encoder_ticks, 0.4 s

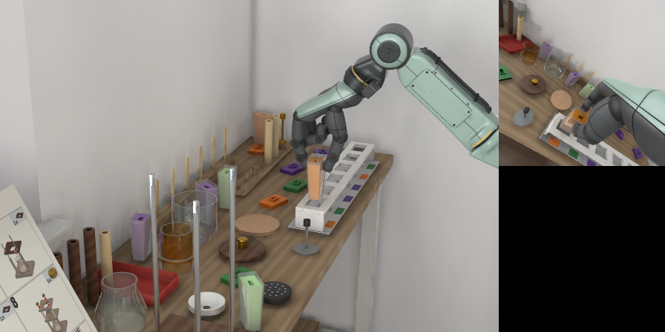R joints -57 -4 134 -4 -93 5, 303 357 132, 0 0 -100, 64 77 0, 11, tips 19 34 148, 21 75 150, 8 54 76, -13 51 67. Torso joints 653. Base. Camera -1054 955 681, 88 -30 -35, -32 -95 1
1397,2005,3574,2004,985,2109,11,19,34,148,21,75,150,8,54,76,-13,51,67,653,0,0,2048

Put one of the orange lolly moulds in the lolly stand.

1387,1999,3571,1989,994,2118,0,21,48,145,23,61,146,8,54,76,-13,51,67,653,0,0,2048
